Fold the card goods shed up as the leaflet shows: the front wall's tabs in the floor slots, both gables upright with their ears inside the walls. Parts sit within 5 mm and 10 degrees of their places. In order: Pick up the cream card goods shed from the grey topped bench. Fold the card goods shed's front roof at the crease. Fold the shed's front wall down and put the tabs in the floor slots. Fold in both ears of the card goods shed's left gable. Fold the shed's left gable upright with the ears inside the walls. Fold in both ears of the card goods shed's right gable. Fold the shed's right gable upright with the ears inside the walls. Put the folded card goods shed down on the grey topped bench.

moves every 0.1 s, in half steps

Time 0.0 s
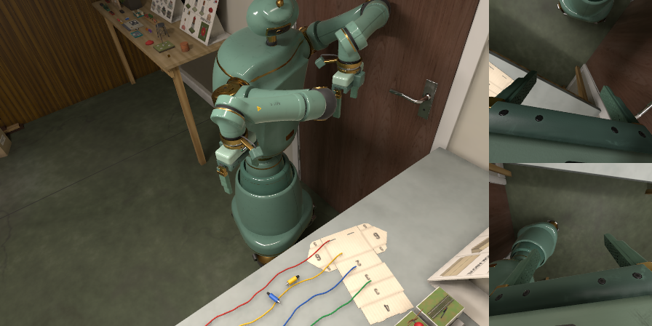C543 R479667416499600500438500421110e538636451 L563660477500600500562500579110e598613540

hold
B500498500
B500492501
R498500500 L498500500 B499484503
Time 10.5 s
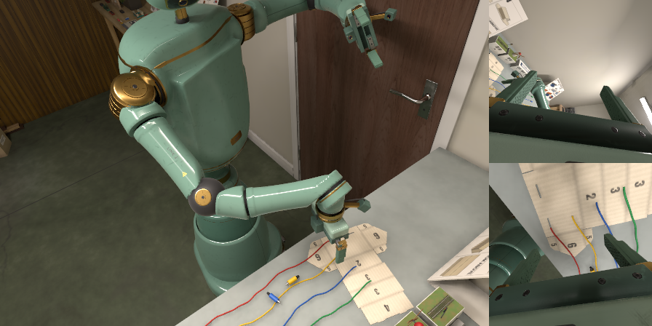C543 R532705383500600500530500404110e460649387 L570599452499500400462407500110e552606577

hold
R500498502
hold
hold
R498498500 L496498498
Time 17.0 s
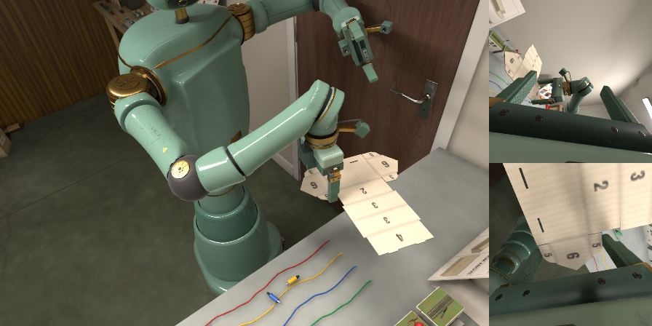C543 R528647388502600501528500404103e461614371 L565603441498500400463407501110e556605568

R520410538503506492500
R531426547504512483500
R542442552503518474500
R550458559505520469500
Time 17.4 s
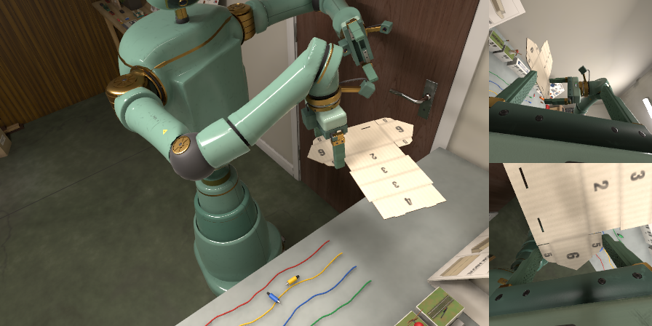C543 R535630398514599501519499402103e465604374 L565603442498500400463407501110e556605568

R555470563505520469500
R557476568505520469500
R557478568505518469500
R548484555503514474500e529518529
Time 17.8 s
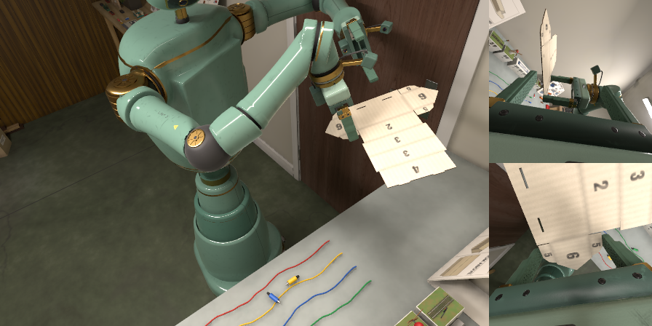C543 R546625410533594501505499400103e472605379 L565603442498500400463407501110e556605568

R534488539502510482500
R518494520503506490500
hold
R498498500500500498500
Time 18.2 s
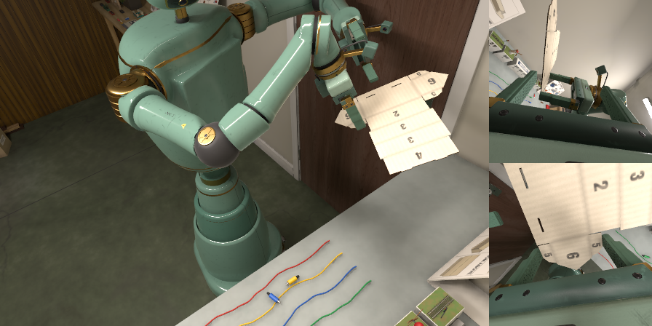C543 R552623417543590499498500400103e475607382 L565603442498500400463407501110e556605568

R498498500
L500500500500500500470
L507510493
L514524484500498500500
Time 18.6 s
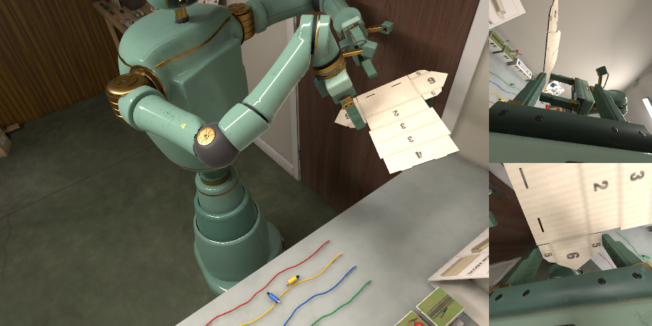C543 R552623417544590499499500400103e475607382 L565604441498500400462407501080e557605567

L520534478
L525536473500498500470
L523534467500498500500
L516528462
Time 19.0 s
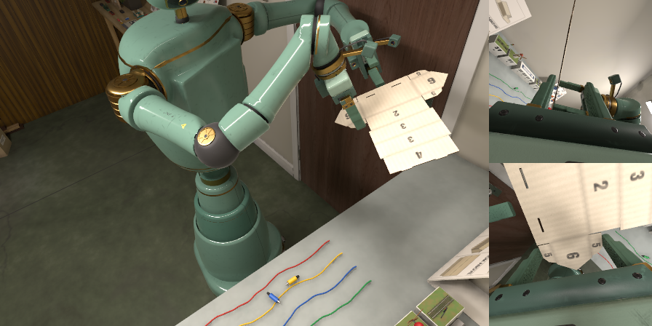C543 R552623417544590499499500400103e475607382 L570611435500500400463407500050e559612561

L508518463
L503508472
L501502486
hold
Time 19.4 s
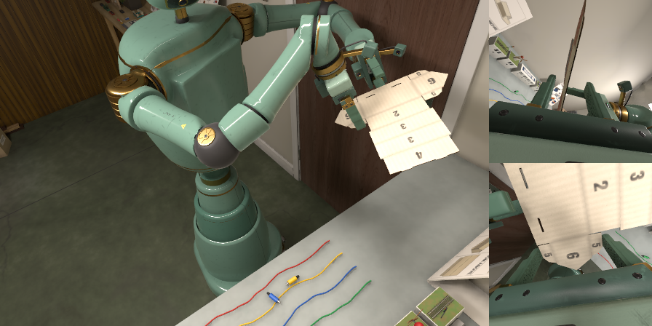C543 R552623417544590499499500400103e475607382 L572614429500500400462407500050e560615555

hold
L498498500500500500476
hold
hold
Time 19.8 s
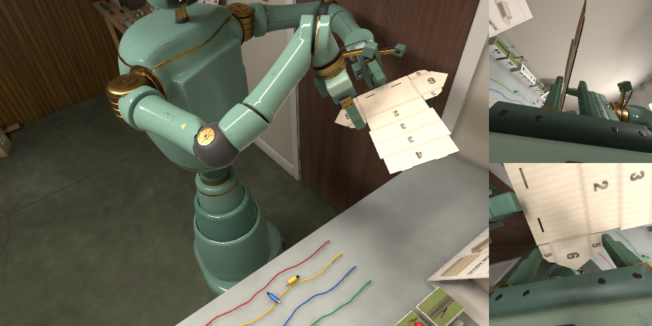C543 R552623417544590499499500400103e475607382 L572614429500500400462407500026e560615555

hold
L498498500500500500474
hold
hold
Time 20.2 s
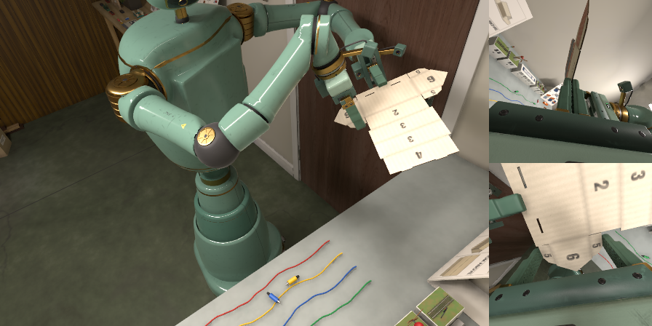C543 R552623417544590499499500400103e475607382 L571614429500500400462407500001e560614555

hold
hold
hold
R498500500500500500507
hold
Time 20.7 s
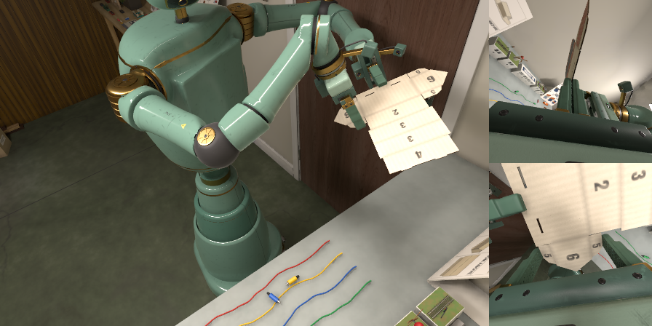C543 R552623417544590499498500400110e475607382 L571614429500500400462407500001e560614555

hold
hold
R491486495508502495500 L500500502
R478462484519508486500
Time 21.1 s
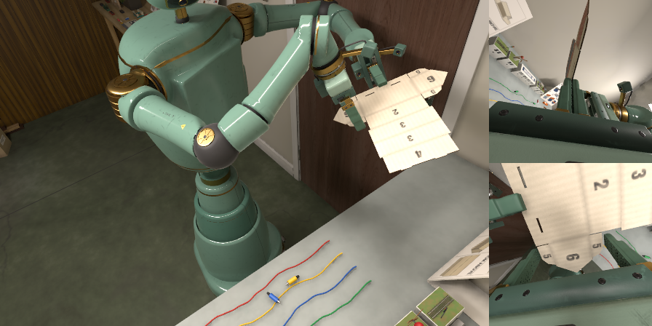C543 R552622416545589501498502400110e474607381 L572614429500500400463407500001e560614555

R471454475530512477500
R473462469539514472500
R478472466545516471500 L498498498498500504500
R484476465549518471500e443572470 L500496500499500508500
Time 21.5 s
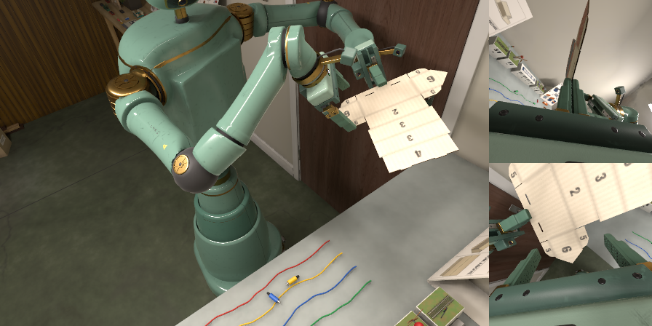C543 R546614410562576517490530405110e462615372 L571614429500500400464407500001e560615555

R488474465551522472500e446574480 L500494502501500512500
R488470461554524476500e452558487 L500494502500500516500
R490464459554526480500e455548491 L500492500500500520500
R495464456552528482500e463542496 L500492500500500522500
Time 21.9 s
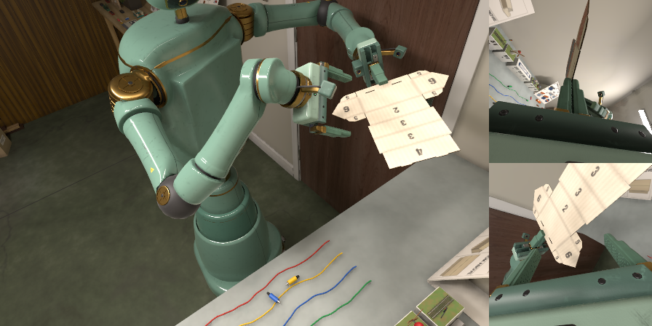C543 R543608402579553530483566427110e451628369 L572613429500500400475403500001e561613555

R499464456550530483500 L500492500500500522500
R502466458548532481500 L500492502500500522500
R503468455548534479500 L500492502500500522500
R503474455548536477500 L498492500500500520500
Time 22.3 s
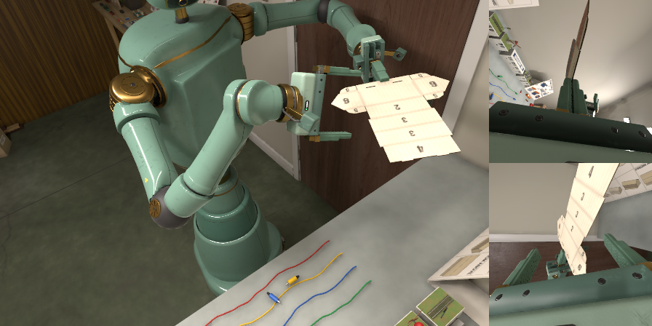C543 R544600392592531524481590460110e445636369 L572611429500501400492400499001e561611555

R503482455546536475500e489562527 L498494500499500514500
R501490456543536469500e496576543 L498496500501500508500
R500496462535532470500 L500498502501500506500
R497500472526524477500
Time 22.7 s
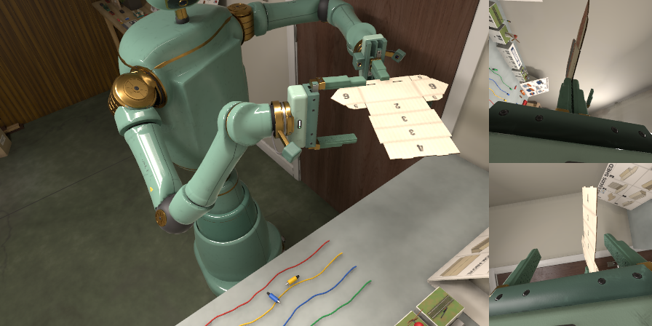C543 R544598383600506505495600493110e443650376 L572611429500501400500400499001e561610555

R498500484515516486500
hold
hold
R498500500500500500500
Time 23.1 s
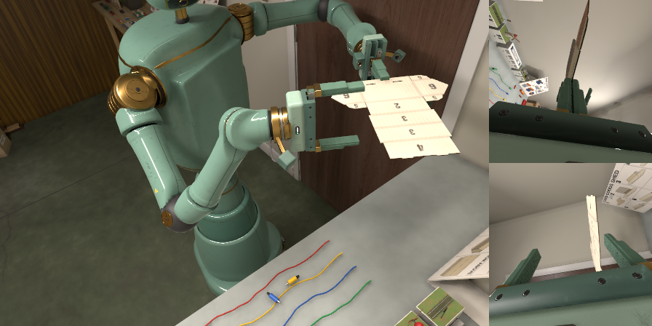C543 R544598380600500498500600500110e444654380 L572611429500501400500400499001e561610555

hold
L498498500
R504510502500500500460
R512526501500500500460
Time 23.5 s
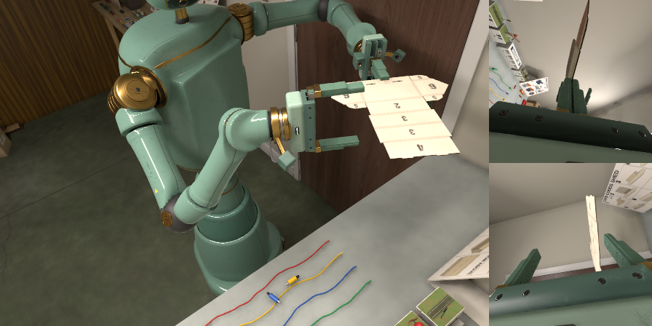C543 R544599380600500498500600500110e443655381 L572610429500501400500400499001e561610555

R518540500502500500460
R520552500502500500480
R530550501500500502470
R544538501
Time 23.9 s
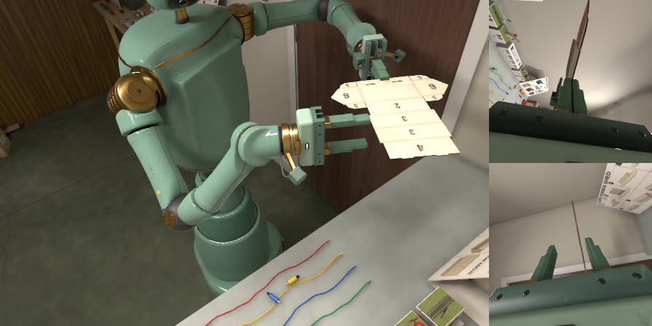C543 R549609380600500499500600501040e443659385 L572610429500501400500400499001e561610555

R546522501
R538512500
R524504499500500500484
R510500501
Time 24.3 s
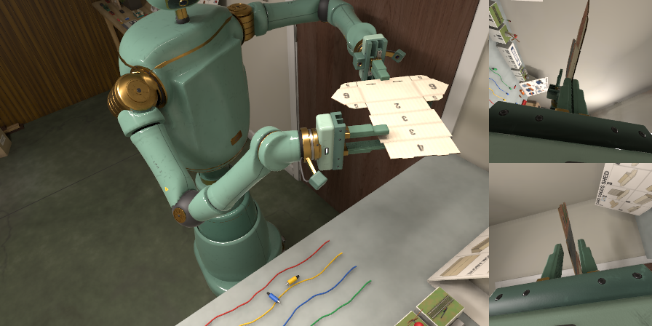C543 R558613380600501499499600501024e448659387 L572611429500501400500400499001e561610555

hold
hold
R498498500500500500476
hold
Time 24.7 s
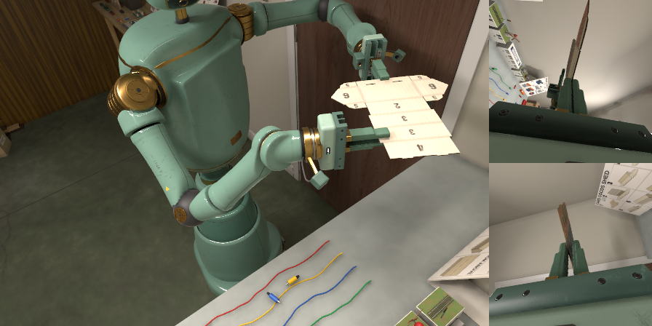C543 R558613380600501499499600501002e448659387 L572611429500501400500400499001e561610555

hold
hold
R498492502488500499500
R498478502466500498500
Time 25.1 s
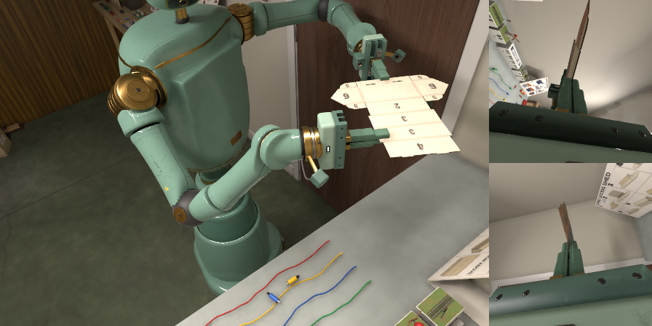C543 R558611380600501499499600494001e448658386 L572611429500501400500400499001e561610555

R499466506443500498500
R499458510428500500500
R498458516424500500500
R498464518428500500500
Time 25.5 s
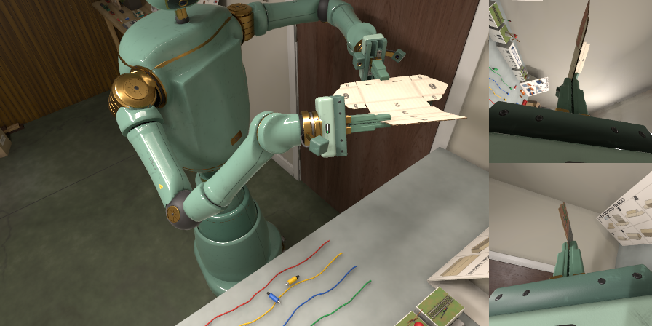C543 R558603382600501498498583445001e448650379 L572611429500501400500400499001e561610555

R498470522434500499500
R499472524436500499500
R499478524436498499500
R500486520436498499500
